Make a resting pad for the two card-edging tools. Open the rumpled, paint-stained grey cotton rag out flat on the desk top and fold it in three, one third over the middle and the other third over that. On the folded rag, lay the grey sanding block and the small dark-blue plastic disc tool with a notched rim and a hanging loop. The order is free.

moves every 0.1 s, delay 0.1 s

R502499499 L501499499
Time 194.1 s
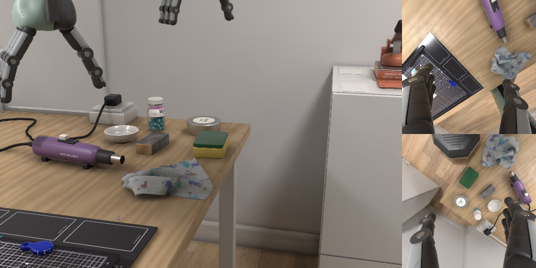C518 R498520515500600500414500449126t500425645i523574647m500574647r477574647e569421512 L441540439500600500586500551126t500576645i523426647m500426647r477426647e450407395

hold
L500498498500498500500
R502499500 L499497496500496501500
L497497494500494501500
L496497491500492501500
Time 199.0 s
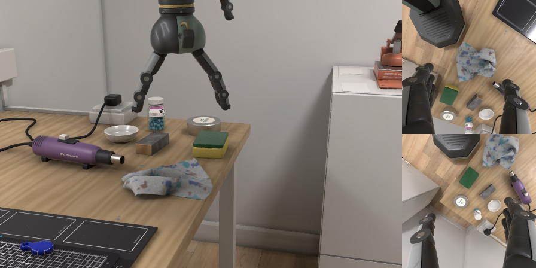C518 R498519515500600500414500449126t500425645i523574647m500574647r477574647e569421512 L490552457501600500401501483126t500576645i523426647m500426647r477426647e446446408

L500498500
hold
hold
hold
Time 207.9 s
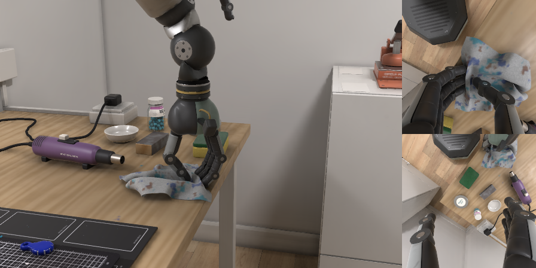C518 R498520515500600500414500449126t500425645i523574647m500574647r477574647e569421512 L496587459500600500404500473010t500514645i523486646m500487646r477487646e454467419

Lt500496500i500504500m500504500r500504500
L500503498t500495500i500505500m500505500r500505500
Lt500495500i500505500m500505500r500505500
Lt500495500i500504500m500505500r500505500
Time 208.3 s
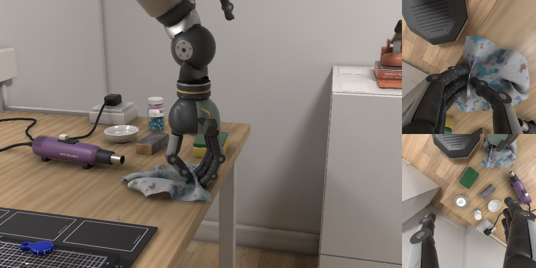C518 R498519515500600500414500449126t500425645i523574647m500574647r477574647e569421512 L496587459500600500404500473001t500510645i523491646m500491647r477492647e454467419

Lt500500499i500505500m500501500r500505500
Lt500501499i500505500r500505500
Li500505500r500505500
Lt500498500i500500499m500501500r500501500
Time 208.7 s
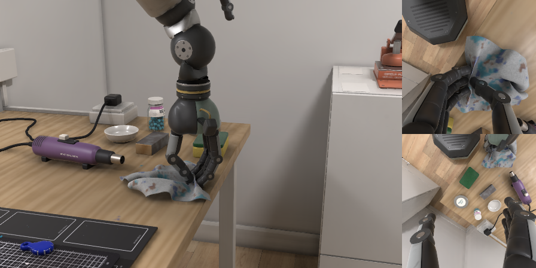C518 R498520515500600500414500449126t500425645i523574647m500574647r477574647e569421512 L496587459500600500404500473001t500511645i523496647m500492647r477498647e454467419

Lt500491496i500502498m500505498r500503498
Lt500483492i500506496m500509496r500506496
Lt500478488i500509496m500512495r500509495
hold
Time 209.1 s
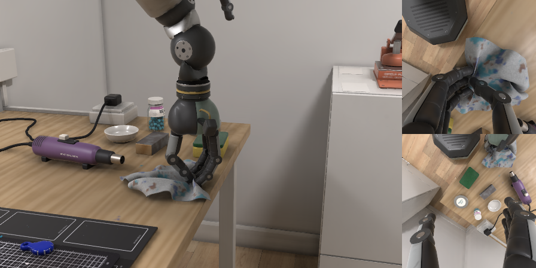C518 R498520515500600500414500449126t500425645i523574647m500574647r477574647e569421512 L496587459500600500404500473000t500509644i523501644m500492646r477502644e454467419

hold
hold
hold
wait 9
L501496499
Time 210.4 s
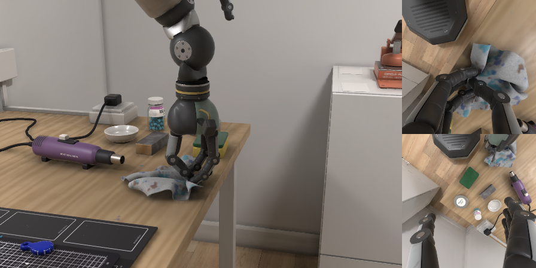C518 R498520515500600500414500449126t500425645i523574647m500574647r477574647e569421512 L496587459500600500404500473000t500508644i523506642m500491646r477508642e454467419

L501493498
L500490497500501501500
L499488497m500516494
L499487498500501500500
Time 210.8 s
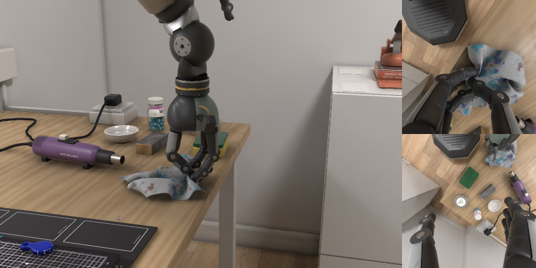C518 R498520515500600500414500449126t500425645i523574647m500574647r477574647e569421512 L495584458499600500403499474000t500505643i523506642m500489647r477508642e453465418

L498486498499502500500
L498485498
L497484498500501500500
L497484497500502500500
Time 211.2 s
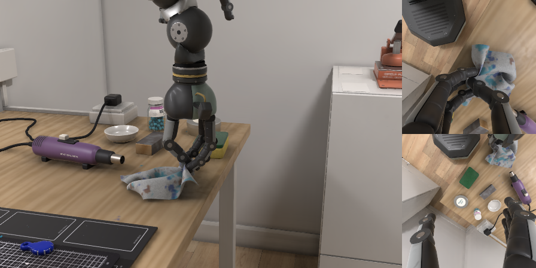C518 R498519515500600500414500449126t500425645i523574647m500574647r477574647e569421512 L494578457499600500403499476000t500505643i523506642m500489647r477508641e451462415

L496483496500503500500
L496482497500503500500
L495481496499503500500
L495481497500503500500
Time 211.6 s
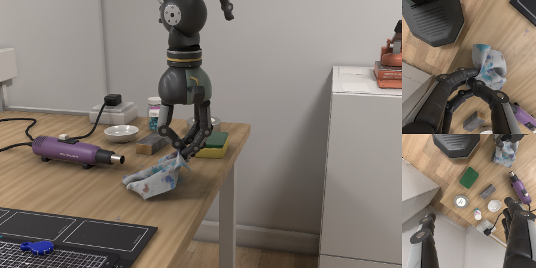C518 R498520515500600500414500449126t500425645i523574647m500574647r477574647e569421512 L492571456500600500402500480000t500505643i523506642m500489647r477508641e449457412

L495481496500503500500e496486493
L495480496500503500500
L494480496499503500500
L493480496499503500500t500483490
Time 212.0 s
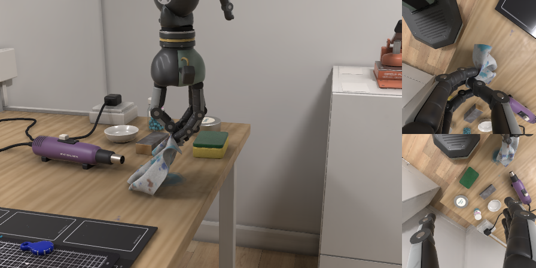C518 R498520515500600500414500449126t500425645i523574647m500574647r477574647e569421512 L489563454500600500401500485000t500505643i523506642m500489647r477508641e447451408

L492481496500503501500
L492481496500504501500
L491482496500504500500
L491483496500503500500
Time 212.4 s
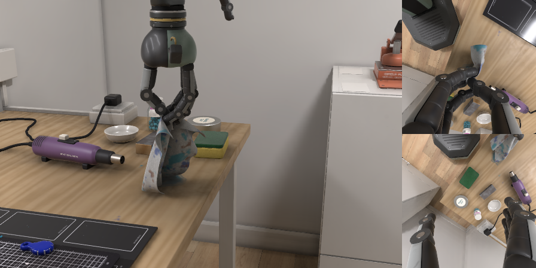C518 R498520515500600500414500449126t500425645i523574647m500574647r477574647e569421512 L485555453499600499400499490000t500505643i523506642m500489647r477508641e446447402

L491484495500503500500
L491485496500504500500
L491487496500505500500
L491487496500505500500
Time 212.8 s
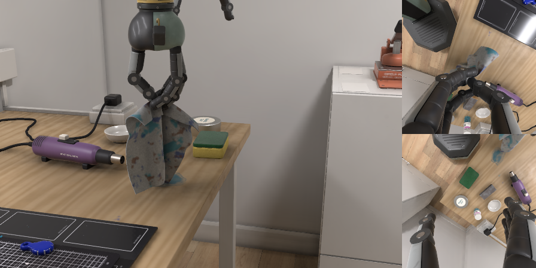C518 R498520515500600500414500449126t500425645i523574647m500574647r477574647e569421512 L480548451500600500400500496000t500505643i523506642m500489647r477508641e445443396

L490487497499505500500
L489488497499505501500
L488489498500505501500
L489490498500505500500
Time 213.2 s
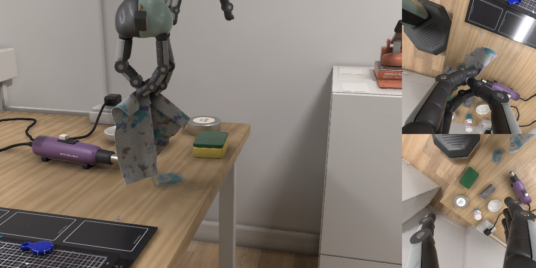C518 R498520515500600500414500449126t500425645i523574647m500574647r477574647e569421512 L475543450499600499400499503000t500505643i523506642m500489648r477508641e445441391

L489491497500505500500
L489491498500505500500
L489491498500504500500
L489492498500504500500
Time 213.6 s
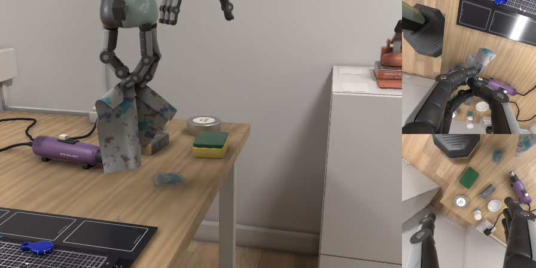C518 R498520515500600500414500449126t500425645i523574647m500574647r477574647e569421512 L470540449500600499401500511000t500505643i523506642m500489648r477508641e446439387

L490493499500504501500
L490494499500504501500
L491494498500503500500
L491494498500503500500
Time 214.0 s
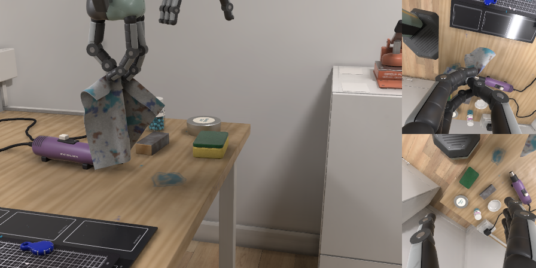C518 R498520515500600500414500449126t500425645i523574647m500574647r477574647e569421512 L465537448499600500401499517000t500505643i523506642m500489648r477508641e446438384

L491495499500503500500
L492496499500503500500
L494497499
L497497500500501501500
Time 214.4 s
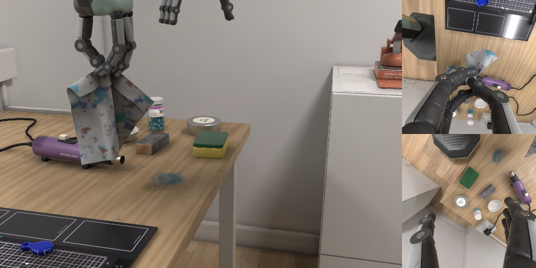C518 R498520515500600500414500449126t500425645i523574647m500574647r477574647e569421512 L460535448500600500402500521000t500505643i523506642m500489648r477508641e446438382

hold
L502499500500501500500
hold
hold
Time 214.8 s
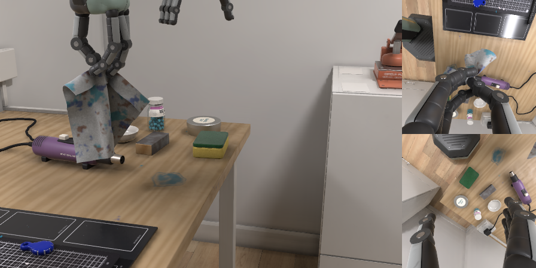C518 R498520515500600500414500449126t500425645i523574647m500574647r477574647e569421512 L460535448500600500402500522000t500505643i523506642m500489648r477508641e446438382

hold
hold
hold
hold
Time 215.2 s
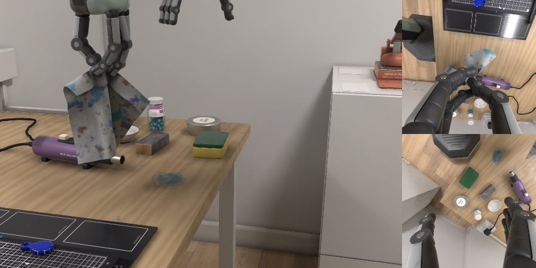C518 R498520515500600500414500449126t500425645i523574647m500574647r477574647e569421512 L460535448500600500402500522000t500505643i523506642m500489648r477508641e446438382

hold
hold
hold
hold
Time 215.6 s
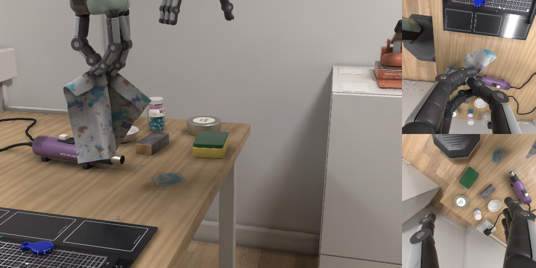C518 R498520515500600500414500449126t500425645i523574647m500574647r477574647e569421512 L460535448500600500402500522000t500505643i523506642m500489648r477508641e446438382

hold
hold
hold
hold
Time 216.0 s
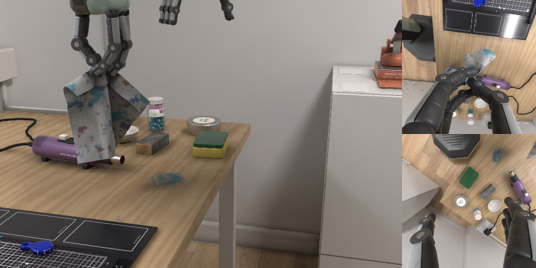C518 R498520515500600500414500449126t500425645i523574647m500574647r477574647e569421512 L460535448500600500402500522000t500505643i523506642m500489648r477508641e446438382

hold
hold
Li500493501r500493501
Li500494500r500494500
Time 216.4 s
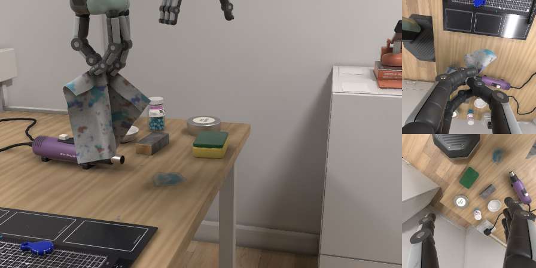C518 R498520515500600500414500449126t500425645i523574647m500574647r477574647e569421512 L460535448500600500402500522000t500505643i523506642m500489648r477508641e446438382

Li500494500r500494500
Li500492501r500493501
Li500491502r500492502
Li500491503r500491502
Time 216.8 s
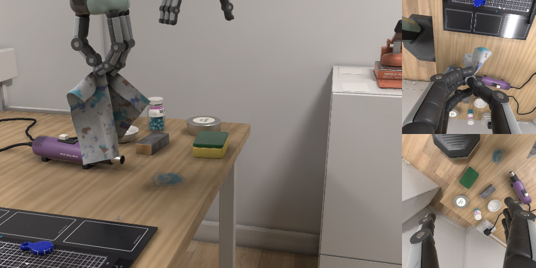C518 R498520515500600500414500449126t500425645i523574647m500574647r477574647e569421512 L460535448500600500402500522000t500505643i523499642m500489648r477501642e446438382

Li500490503r500491502
Li500490502r500491502
Li500491501r500490502
Li500491501r500490502
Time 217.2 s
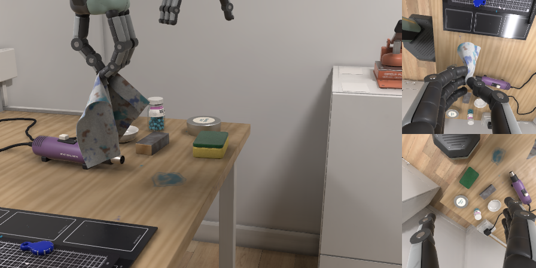C518 R498520515500600500414500449126t500425645i523574647m500574647r477574647e569421512 L460535448500600500402500522000t500505643i523485645m500489648r477489645e446438382

Li500491501r500490501
Lr500492501
hold
hold
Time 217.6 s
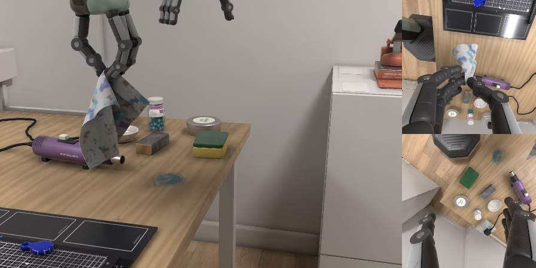C518 R498520515500600500414500449126t500425645i523574647m500574647r477574647e569421512 L460535448500600500402500522000t500505643i523476646m500489648r477478646e446438382

hold
hold
hold
hold
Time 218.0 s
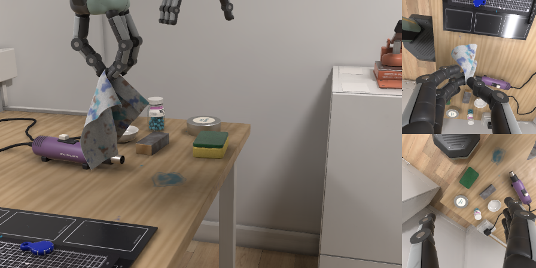C518 R498520515500600500414500449126t500425645i523574647m500574647r477574647e569421512 L460535448500600500402500522000t500505643i523476646m500489648r477476646e446438382

hold
hold
hold
hold
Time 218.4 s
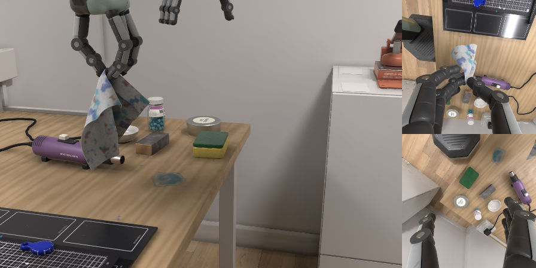C518 R498520515500600500414500449126t500425645i523574647m500574647r477574647e569421512 L460535448500600500402500522000t500505643i523476646m500489648r477476646e446438382

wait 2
L498499500
L495499501
L493499501
L493499501
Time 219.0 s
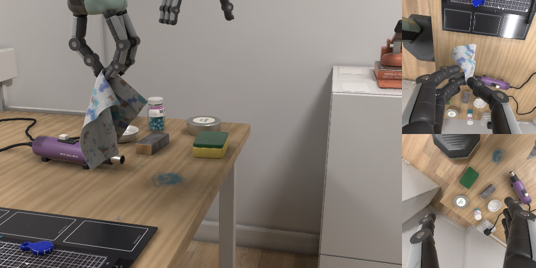C518 R498520515500600500414500449126t500425645i523574647m500574647r477574647e569421512 L458535448500600500402500522000t500505643i523475646m500489648r477476646e446438382

L492499501
L492499501
L492499501
L491499502e499496503
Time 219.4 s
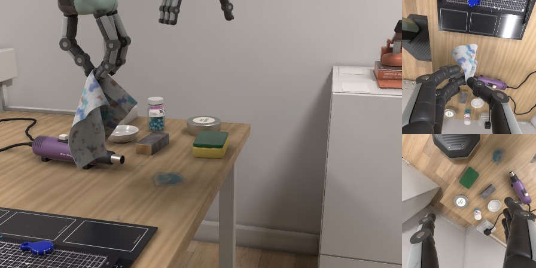C518 R498520515500600500414500449126t500425645i523574647m500574647r477574647e569421512 L454535449500600500402500522000t500505643i523475646m500489648r477476646e446438382

L490499502
L489498502
L490499501
L489499501
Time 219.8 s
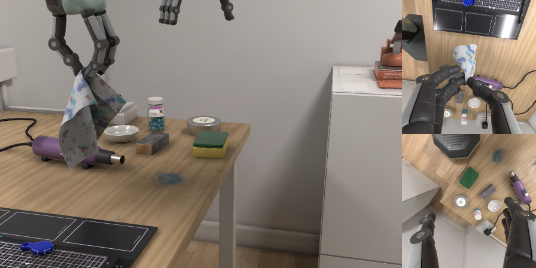C518 R498520515500600500414500449126t500425645i523574647m500574647r477574647e569421512 L449535450500600499402500522000t500505643i523475646m500489648r477476646e446437382

L489499502
L488499503
L488500502
L488500502501500500500
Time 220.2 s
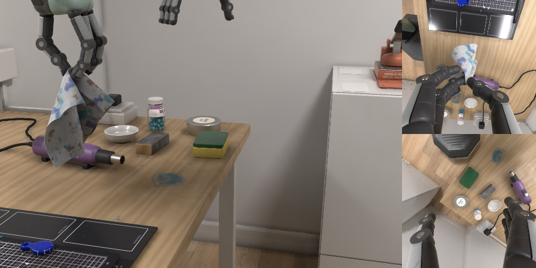C518 R498520515500600500414500449126t500425645i523574647m500574647r477574647e569421512 L443536451500600499402500522000t500505643i523475646m500489648r477476646e446437383

L487500502
L485500502
L484502503
L483504503
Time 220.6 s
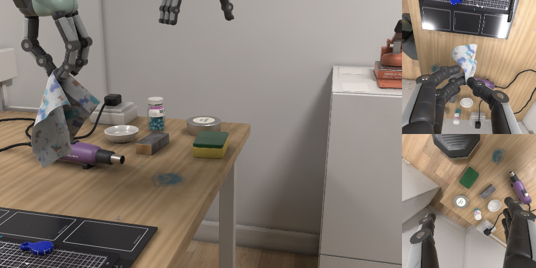C518 R498520515500600500414500449126t500425645i523574647m500574647r477574647e569421512 L437536452500600500402500522000t500505643i523475646m500489648r477476646e446437385

L484505503
L486506502
L490508501
L495510500
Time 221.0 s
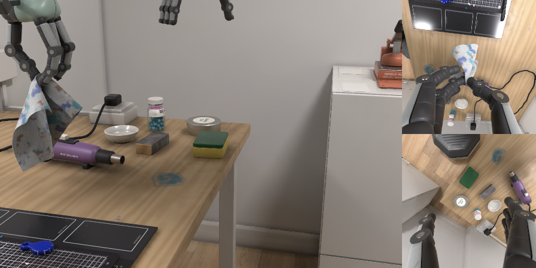C518 R498520515500600500414500449126t500425645i523574647m500574647r477574647e569421512 L429539453500600500402500522000t500505643i523475646m500489648r477476646e445438388

L501512500
L505514499
L507515497
L508515497
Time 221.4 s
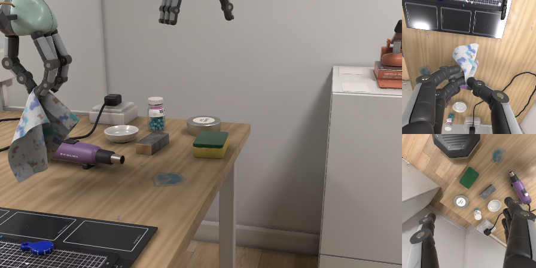C518 R498520515500600500414500449126t500425645i523574647m500574647r477574647e569421512 L429545453500600500402500522000t500505643i523475646m500489648r477476646e445439389

L509513497
L510511498
L512510497
L514509497e500501502
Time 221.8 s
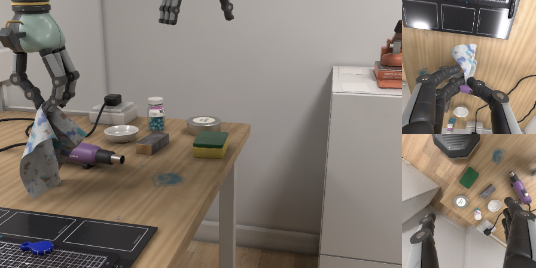C518 R498520515500600500414500449126t500425645i523574647m500574647r477574647e569421512 L432551452500600500402500522000t500505643i523475646m500489648r477476646e445442389

L516507496
L516506497
L516507496
L516507496
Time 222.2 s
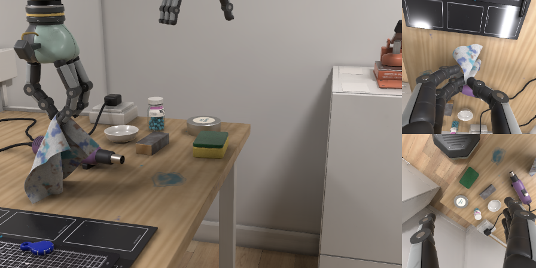C518 R498520515500600500414500449126t500425645i523574647m500574647r477574647e569421512 L439555451500600500402500522000t500505643i523475646m500489648r477476646e445443389

L516507496
L515506496
L514506496
L513507496
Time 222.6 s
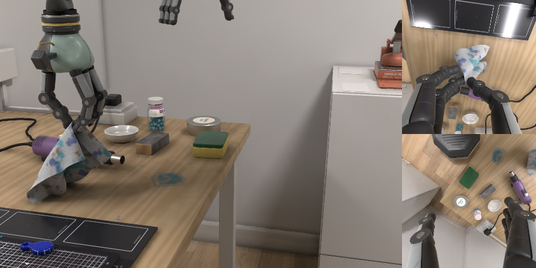C518 R498520515500600500414500449126t500425645i523574647m500574647r477574647e569421512 L445559449500600500402500522000t500505643i523475646m500489648r477476646e446444388

L513507496
L513506497
L512506497
L511506497
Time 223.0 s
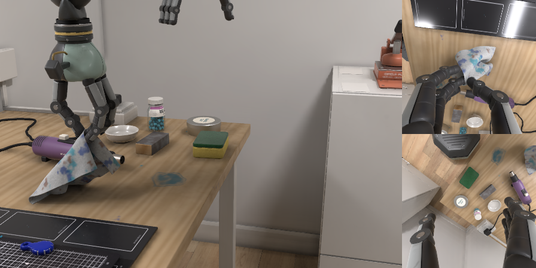C518 R498520515500600500414500449126t500425645i523574647m500574647r477574647e569421512 L450562448500600500402500522000t500505643i523475646m500489648r477476646e446446388

L510505497
L510505497
L510505497
L509504498
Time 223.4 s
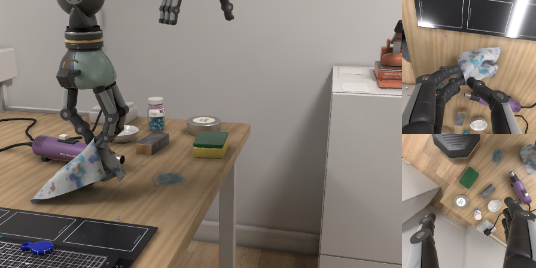C518 R498520515500600500414500449126t500425645i523574647m500574647r477574647e569421512 L454565447500600500402500522000t500505643i523475646m500489648r477476646e446447389

L509504498
L508503498
L508503497
L507503498
